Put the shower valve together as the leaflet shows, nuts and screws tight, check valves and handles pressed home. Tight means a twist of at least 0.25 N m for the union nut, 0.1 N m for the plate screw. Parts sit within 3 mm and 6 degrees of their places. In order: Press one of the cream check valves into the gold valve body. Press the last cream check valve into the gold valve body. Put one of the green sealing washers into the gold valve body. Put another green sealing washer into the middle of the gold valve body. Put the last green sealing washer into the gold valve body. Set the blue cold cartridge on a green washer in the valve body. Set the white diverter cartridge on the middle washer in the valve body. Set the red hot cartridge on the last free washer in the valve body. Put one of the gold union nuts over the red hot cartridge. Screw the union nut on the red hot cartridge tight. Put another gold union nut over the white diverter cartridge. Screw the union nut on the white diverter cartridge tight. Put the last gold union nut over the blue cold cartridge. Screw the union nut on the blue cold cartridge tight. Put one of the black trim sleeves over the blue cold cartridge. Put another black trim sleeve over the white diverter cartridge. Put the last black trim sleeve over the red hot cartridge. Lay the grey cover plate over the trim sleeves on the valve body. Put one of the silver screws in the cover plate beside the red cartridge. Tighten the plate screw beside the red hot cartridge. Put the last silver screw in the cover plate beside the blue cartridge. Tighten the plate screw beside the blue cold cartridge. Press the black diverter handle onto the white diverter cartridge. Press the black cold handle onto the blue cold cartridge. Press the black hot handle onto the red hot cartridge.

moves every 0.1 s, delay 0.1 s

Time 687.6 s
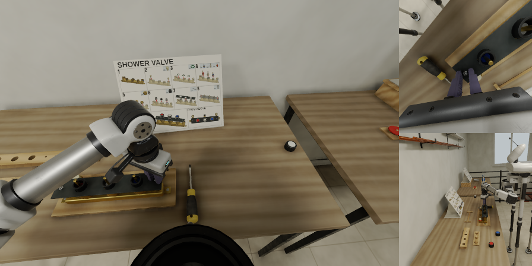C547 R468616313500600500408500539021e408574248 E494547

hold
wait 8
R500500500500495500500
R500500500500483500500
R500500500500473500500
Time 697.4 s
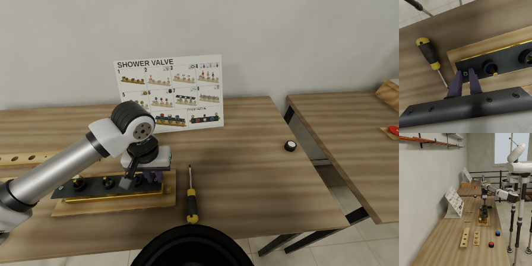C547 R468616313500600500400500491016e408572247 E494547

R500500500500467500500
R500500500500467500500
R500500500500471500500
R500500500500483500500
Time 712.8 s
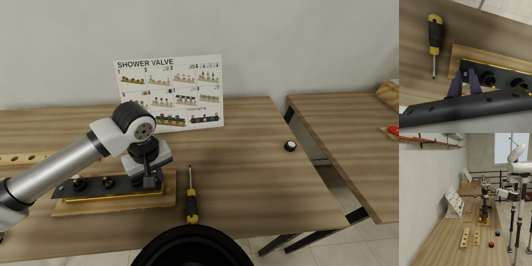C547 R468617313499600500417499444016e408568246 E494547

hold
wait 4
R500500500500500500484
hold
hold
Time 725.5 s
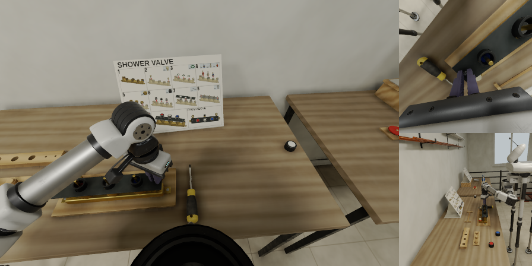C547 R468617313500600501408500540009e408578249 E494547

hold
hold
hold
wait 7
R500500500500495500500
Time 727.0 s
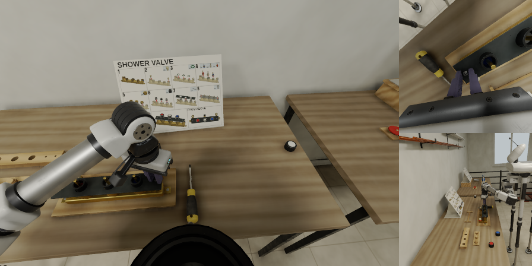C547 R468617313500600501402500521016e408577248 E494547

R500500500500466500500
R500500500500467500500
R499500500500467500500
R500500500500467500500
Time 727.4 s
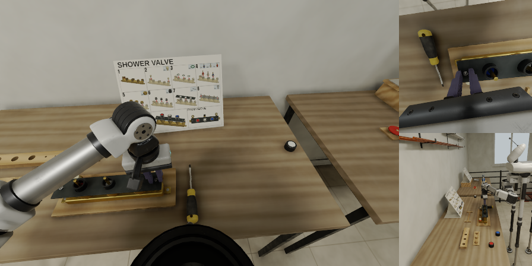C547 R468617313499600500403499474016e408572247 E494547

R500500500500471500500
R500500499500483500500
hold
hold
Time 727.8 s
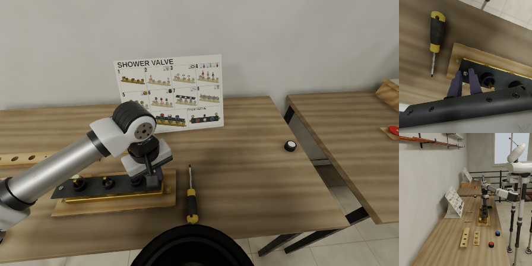C547 R468617313499600500420499441016e408569246 E494547

hold
hold
R500500501
hold
hold
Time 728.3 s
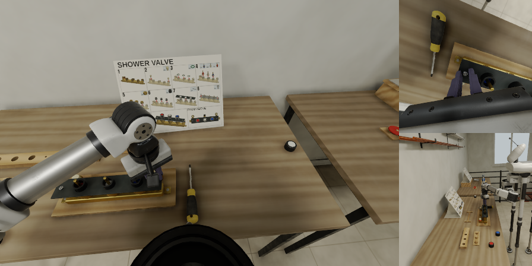C547 R468617313499600500420499440016e408569246 E494547

hold
R500500500500500500484
hold
hold
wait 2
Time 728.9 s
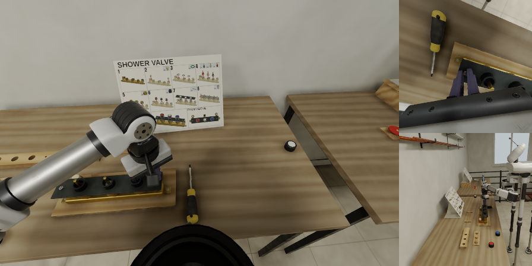C547 R468617313499600500420499440009e408569246 E494547

hold
hold
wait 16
R500500500500505500500
R500500500500517500500
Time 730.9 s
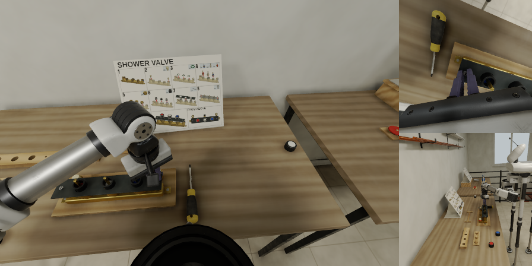C547 R468617313499600500420499440009e408569246 E494547

R500500500500528500500
R500500500500533500500
R500500500500533500500
R500500500500533500500
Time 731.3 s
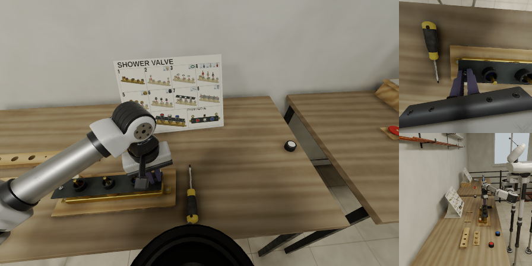C547 R468617313499600500405499469009e408572247 E494547

R500500500500533500500
R500500500500533500500
R500500500500533500500
R500500500500529500500
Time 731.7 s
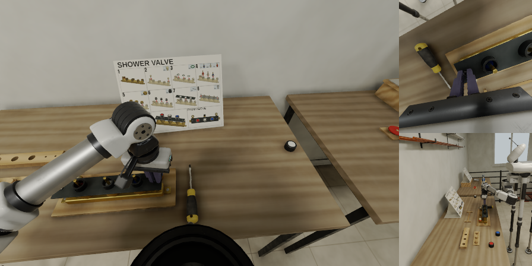C547 R468617313499600501401499515009e408576248 E494547

R500500500500517500500
hold
hold
R500500500500500500514
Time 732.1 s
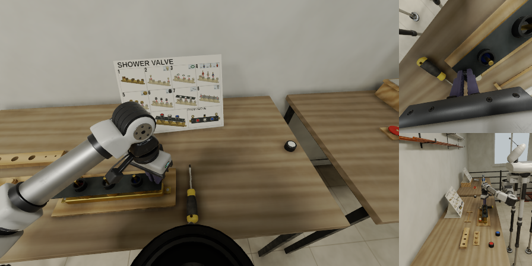C547 R468617313500600501408499540009e408579249 E494547

R500500500500500500507
hold
hold
hold
hold
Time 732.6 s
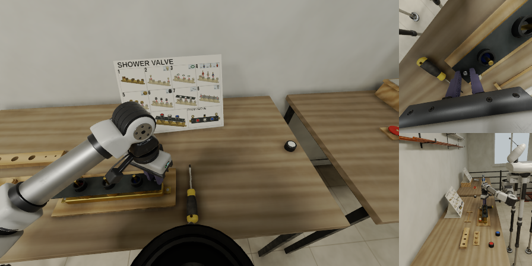C547 R468617313500600501409499540016e408579249 E494547

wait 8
R500500500500495500500
R500500500500483500500
R500500500500473500500
R500500500500468500500
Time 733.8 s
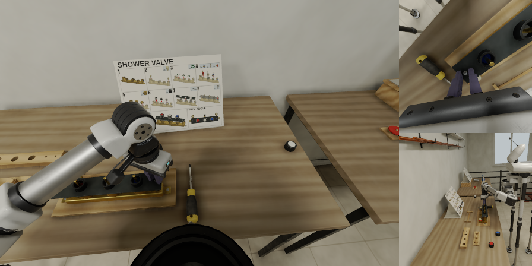C547 R468617313500600501407499536016e408578249 E494547

R500500500500467500500
R499500499500466500500
R500500499500467500500
R500500500500467500500
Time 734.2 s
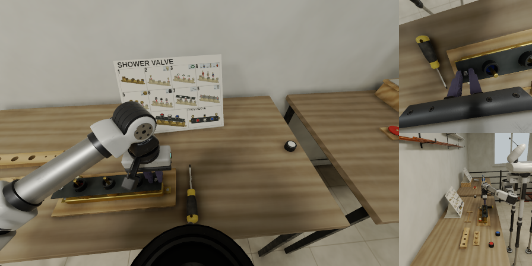C547 R468617313499600500401499486016e408574248 E494547

R500500500500467500500
R500500500500467500500
R500500500500467500500
R500500500500467500500
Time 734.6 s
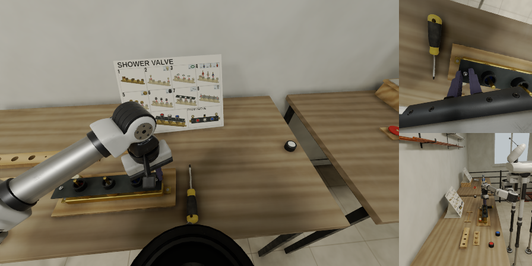C547 R468617313499600500417499444016e408570247 E494547

R500500500501467500500
R500500500501467500500
R500500500500466500500
R500500500500466500500
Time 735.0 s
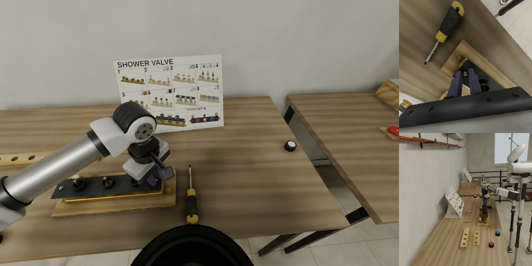C547 R468617313499600500451500413016e409565246 E494547

R500500500500467500500
R500500500500467500500
R500499500500472500500
R500500500500484500500
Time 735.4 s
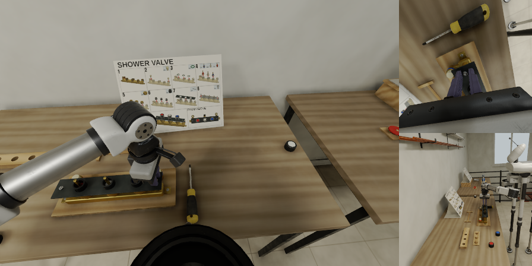C547 R468617313499600499496499400016e410560245 E494547

R500500500
hold
R501500500500500500500
hold
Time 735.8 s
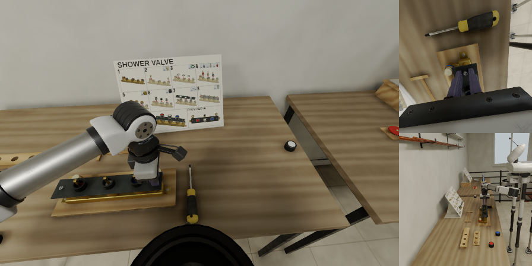C547 R468617313499600499511499401016e410559245 E494547

hold
hold
R499500500500500500484
hold
hold
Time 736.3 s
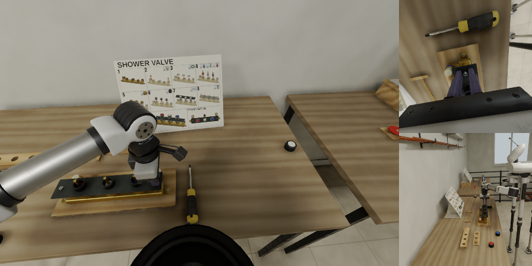C547 R468617313499600499511499401016e410559245 E494547

hold
hold
hold
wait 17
R500500500500506500500
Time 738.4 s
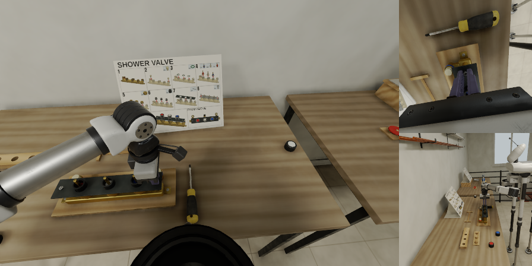C547 R468617313499600499511499401009e410559245 E494547

R500500500500520500500
R500500500500533500500
R500500500500539500500
R500500500500540500500
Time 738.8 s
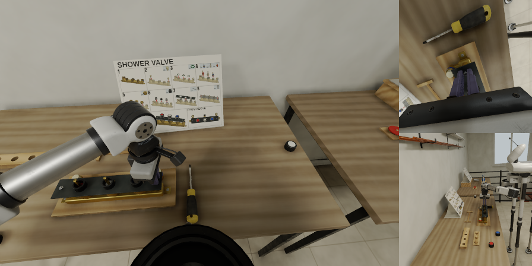C547 R468617313499600499487499401009e409561245 E494547

R500500500500540500500
R500500500500540500500
R500500499500540500500
R500500499499540500500
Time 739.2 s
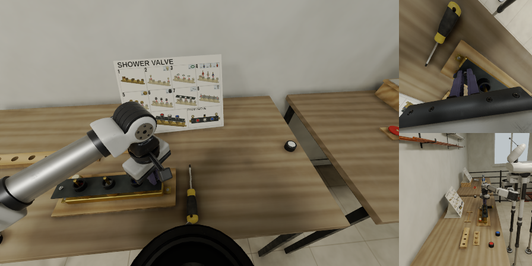C547 R468617313499600500436499423009e409567246 E494547

R500500499499540500500
R500500500499540500500
R500500500500540500500
R500500500500540500500
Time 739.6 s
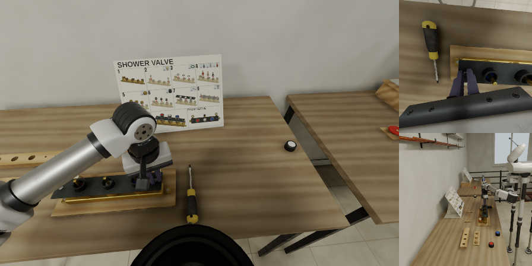C547 R468617313499600501407499462009e408572247 E494547

R500500500500540500500
R500500500499540500500
R500500500500534500500
R500500500500520500500
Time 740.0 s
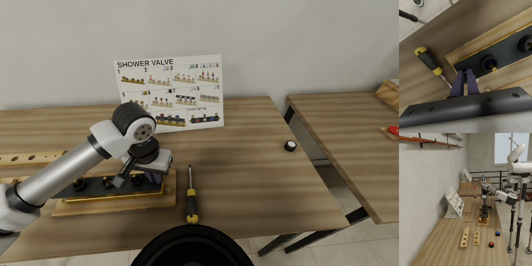C547 R468617313499600501403499524009e408577248 E494547

hold
hold
R500500500500499500515
R500500500500499500507
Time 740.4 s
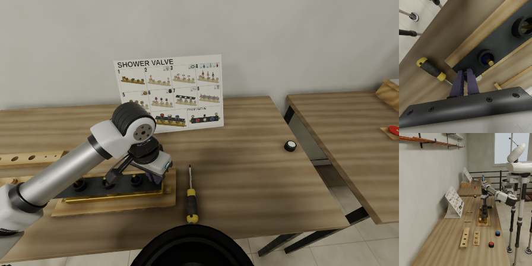C547 R468617313499600501409499541009e408579249 E494547

hold
hold
hold
hold
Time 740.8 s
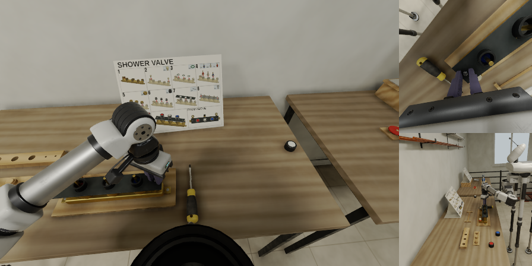C547 R468617313499600501408499540016e408579249 E494547

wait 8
R500500500500500500484
hold
hold
hold
hold
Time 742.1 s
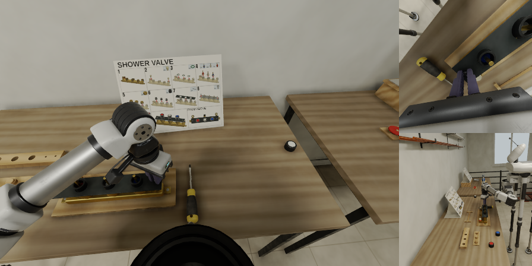C547 R468617313499600501408499540009e408579249 E494547

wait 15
R500500500500500500514
R500500500500500500507
hold
hold
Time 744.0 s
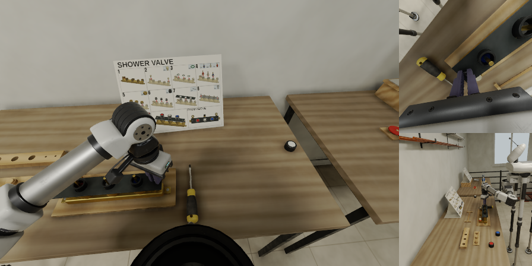C547 R468617313499600501408499540009e408579249 E494547

hold
hold
hold
hold
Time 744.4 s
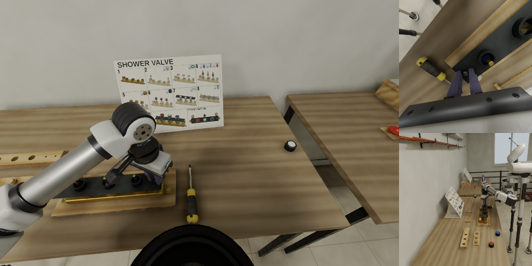C547 R468617313499600501408499540016e408579249 E494547

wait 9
R500500500500495500500
R500500500500483500500
R500500500500473500500
R500500500500468500500
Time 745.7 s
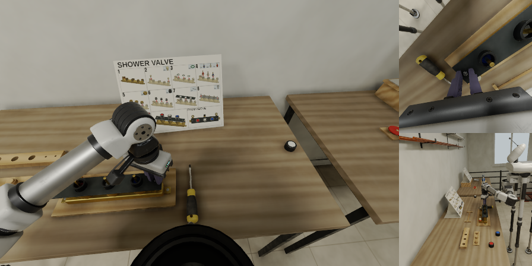C547 R468617313499600501405499531016e408578249 E494547

R500500500500467500500
R500500500500466500500
R500500500501466499500
R500500500501467499500
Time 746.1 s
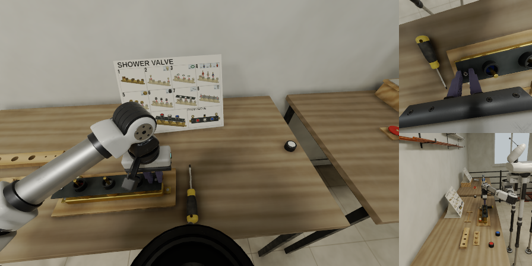C547 R468617313499600500401499486016e408574248 E494547

R500500500500467500500
R500500500500467500500
R500500500500467500500
R500500499500467500500
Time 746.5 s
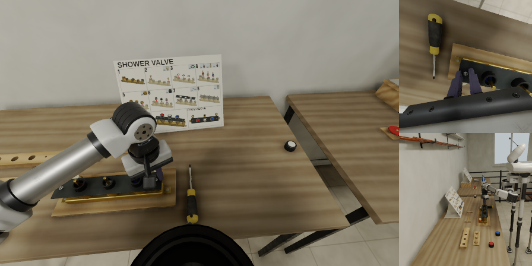C547 R468617313499600501418500443016e408570247 E494547

R500500500500467499500
R499500500500467499500
R499500500500467500500
R500500500500467500500
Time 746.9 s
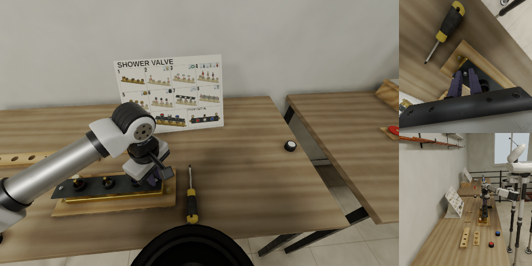C547 R468617313500600500452500412016e409566245 E494547

R501500500501467500500
R501500500501467500500
R500500500500467500500
R500500501500466499500
